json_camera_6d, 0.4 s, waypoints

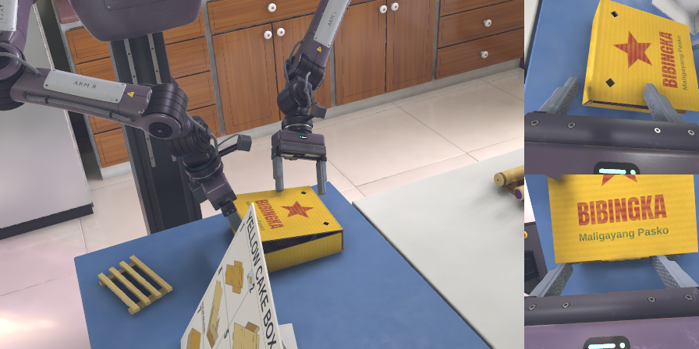R -55 84 1203, 38 73 56, 31 47 -82, 110. L 83 28 1291, 4 95 -30, -92 -8 -39, 90. Base. Camera 1534, -9 -85 -53
{"right": {"position": [-0.055, 0.084, 1.203], "rotation": [0.870, -0.491, 0.045, 0.310, 0.474, -0.824], "gripper": 0.110}, "left": {"position": [0.083, 0.028, 1.291], "rotation": [0.397, -0.287, -0.872, -0.917, -0.082, -0.390], "gripper": 0.090}, "base": [0.000, 0.000, 0.000]}

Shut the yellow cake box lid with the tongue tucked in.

{"right": {"position": [-0.054, 0.087, 1.206], "rotation": [0.870, -0.492, 0.043, 0.309, 0.474, -0.825], "gripper": 0.110}, "left": {"position": [0.085, 0.032, 1.294], "rotation": [0.394, -0.286, -0.873, -0.918, -0.079, -0.388], "gripper": 0.090}, "base": [0.000, 0.000, 0.000]}
